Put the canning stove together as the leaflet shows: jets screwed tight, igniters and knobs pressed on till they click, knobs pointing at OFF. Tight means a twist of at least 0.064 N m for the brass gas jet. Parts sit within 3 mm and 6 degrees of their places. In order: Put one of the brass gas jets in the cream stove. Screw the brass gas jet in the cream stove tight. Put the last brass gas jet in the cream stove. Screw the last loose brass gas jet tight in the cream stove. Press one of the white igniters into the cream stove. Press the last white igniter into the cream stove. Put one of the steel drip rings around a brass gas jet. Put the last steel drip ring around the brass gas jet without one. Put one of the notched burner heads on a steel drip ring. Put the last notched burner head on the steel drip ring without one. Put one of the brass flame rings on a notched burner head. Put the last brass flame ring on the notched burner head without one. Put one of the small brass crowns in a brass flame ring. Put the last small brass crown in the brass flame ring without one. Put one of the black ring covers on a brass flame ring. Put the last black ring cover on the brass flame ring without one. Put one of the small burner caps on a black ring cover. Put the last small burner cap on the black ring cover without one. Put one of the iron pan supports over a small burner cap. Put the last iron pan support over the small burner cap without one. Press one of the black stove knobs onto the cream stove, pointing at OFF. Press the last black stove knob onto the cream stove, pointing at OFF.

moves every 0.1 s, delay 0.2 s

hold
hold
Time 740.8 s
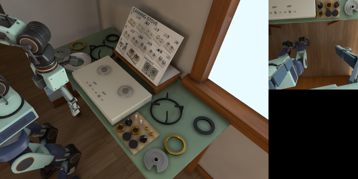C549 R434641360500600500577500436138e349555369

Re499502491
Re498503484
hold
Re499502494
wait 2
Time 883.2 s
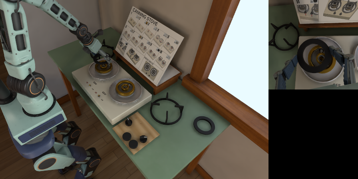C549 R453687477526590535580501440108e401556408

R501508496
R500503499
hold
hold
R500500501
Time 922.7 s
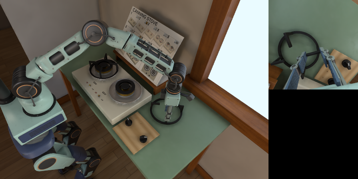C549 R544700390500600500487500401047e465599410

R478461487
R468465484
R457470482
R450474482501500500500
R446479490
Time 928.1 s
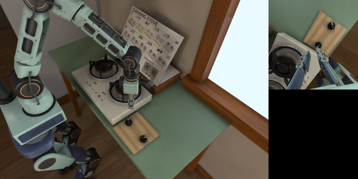C549 R501685386499600502493501400023e432566407

R522529454
R516532464499498499500
R511531475
R506527488
R504522495
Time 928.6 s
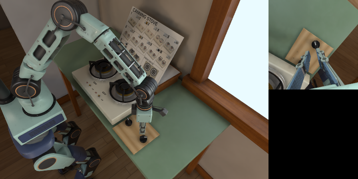C549 R511700364499600501497501400023e451578399

R501513500500499499500
hold
R500500500
hold
R500501500
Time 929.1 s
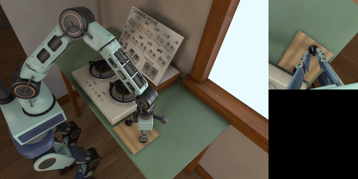C549 R512706362500600501498501400023e454581397

R500506500500503500500
R501512500500504500500
R501512499499503500500
R500508500500501500477
hold
hold
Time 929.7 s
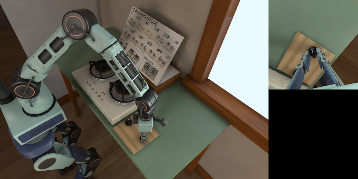C549 R512711362500600500493500400023e456583397

hold
hold
hold
hold
hold
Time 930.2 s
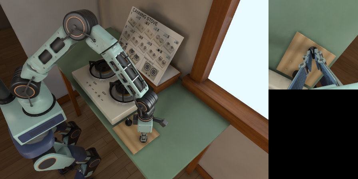C549 R512711362500600501494501400010e456583397

R499490501
R497479503500499500500
R490476510500496500500
R482478517500494500500
R472480526500491500500e469476514
R463481534500488501500e462474514
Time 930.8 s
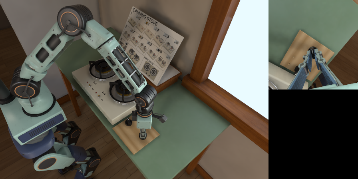C549 R511704364500600501496501400010e451578398

R457485541500485501500
R456489543500483501500
R454491543500482501500
R453492543500482501500
R454493543500483501500
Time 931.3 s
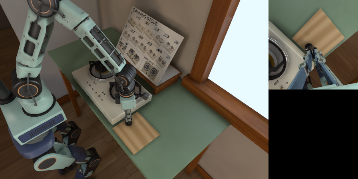C549 R489695386501600501524500403010e425562403

R456493542500483501500
R456494542500484501500
R458496540501486502500
R463501535501489502500
R471505528500492501500
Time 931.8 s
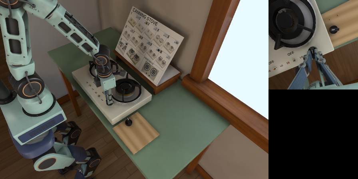C549 R464691409501600500553499415010e405555398

R481508520500495501500
R488510512501498501500
R495507505
hold
hold
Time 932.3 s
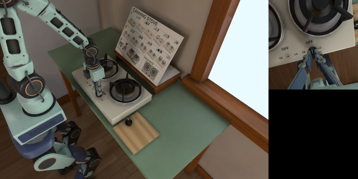C549 R453694420500600500562500421010e403555399

hold
R500500500
R500501500500499500500
R499502501
R499504501
R500505500
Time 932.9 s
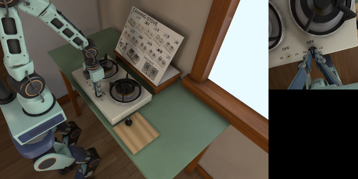C549 R452695421500600501562501422010e403555400

R501506500
R501506500
R500505500
hold
hold
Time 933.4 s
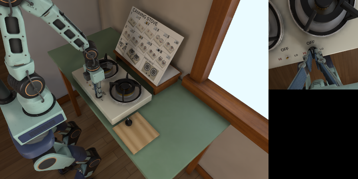C549 R452698421499600501562501422010e405556402

R500501500
R501500500
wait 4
R501499500
hold
hold
R500500500
hold
hold
hold
R500500500500500500514
R500500500500500500510
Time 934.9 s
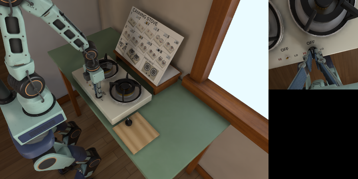C549 R452698421500600501562501422010e405556402

hold
hold
hold
hold
R500491500
R501482499
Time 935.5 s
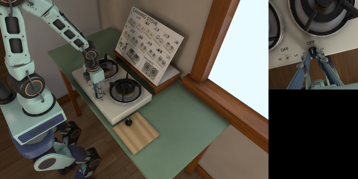C549 R452698421500600501562501422021e405556402

R506481495500497500505
R513487490500493500500
R524491483499486500500
R533494475499479500497
R540499468500471500500
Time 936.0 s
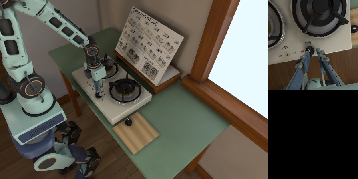C549 R458690417500600501571500429026e402555397

R545503463500464500500
R547506461499461499500
R547509460499460499500
R541513464499463499500
R534518470500469499500
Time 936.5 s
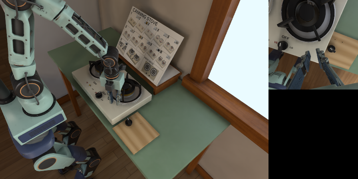C549 R479691399499600500598501479023e415558400

R525522478500476499500
R518524485500482499500
R510523492499488499500
R504519497499493499500
R501510500
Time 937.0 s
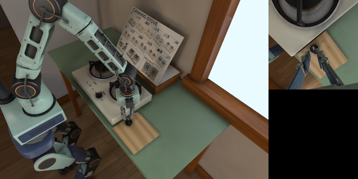C549 R494703385499600500596501527023e437568397

R500503500500499499500
hold
hold
R500507501
R499513502
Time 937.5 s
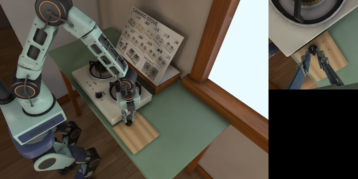C549 R494706385500600500595500530023e439569397

R499513502
R499509501500500500477
R499505500
hold
hold
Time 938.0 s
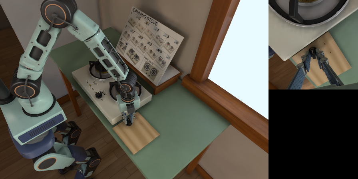C549 R494711386500600500595500530011e442571397

hold
hold
hold
hold
R500488500500501500500
R500474500500503500500
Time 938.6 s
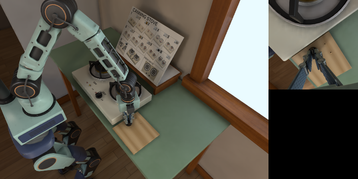C549 R494711386500600500595500530010e442571397

R500459501500507500500
R500452503500511500500e468482504
R496455504500512500500
R491464508500512501500
R484472515500513501500
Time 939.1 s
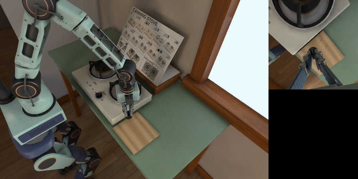C549 R493690387501600500599499516010e428562398

R476478523500514501500
R467483531500517501500
R460488537500521501500
R456494542500524501500
R454498544500525501500
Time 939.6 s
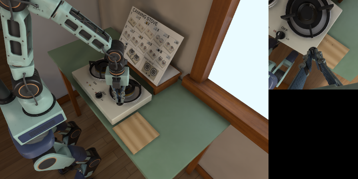C549 R481680398500600500599500490010e413557397

R454500545501525501500
R453500546501525501500
R453502545501524501500
R455506543501522501500
R461512537501519501500
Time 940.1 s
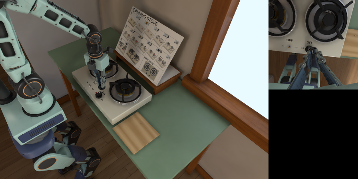C549 R456679423501600499585499447010e396554391

R467518530501515501500
R476525522502512501500
R484528514502509501500
R491526508501506501500
R497519504501504500500
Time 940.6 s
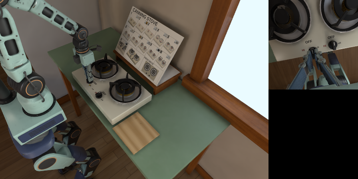C549 R438689440500600500564500424010e397554397

R499510501
R500503500500501500500
hold
hold
hold
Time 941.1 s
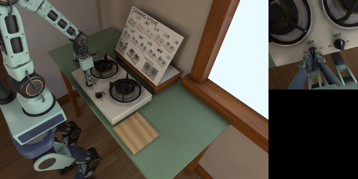C549 R437695441500600500561500421010e400555401

R500501500
R500502501500499500500
R500504501
R500505501
R500505500
R501506501
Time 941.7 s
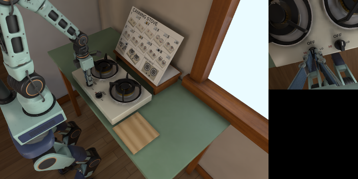C549 R437696441500600500562500421010e401555403

R501505501
R501504501
hold
hold
R501501501
